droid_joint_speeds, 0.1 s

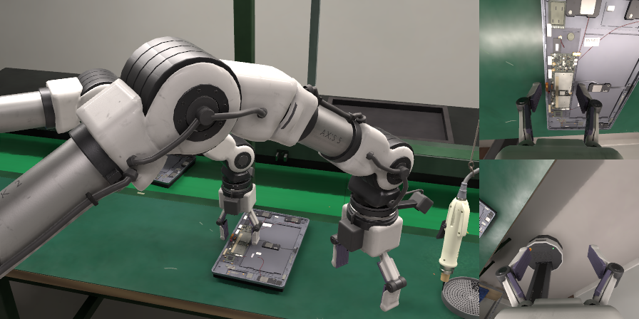R joints 124 0 68 0 -56 0, 680 -248 999, 0 0 -100, 0 -100 0, 96. L joints 95 -5 44 2 -49 45, 715 187 790, 2 -3 -100, 66 -75 3, 63. Torso joints 674. Camera 213 -701 1574, 43 76 -49, 86 -50 -2

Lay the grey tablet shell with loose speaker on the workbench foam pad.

[0.00, 0.00, 0.00, 0.00, 0.00, 0.00, 0.00, 0.00, 0.00, 0.00, 0.00, 0.00, 0.00, 0.32, 0.000]
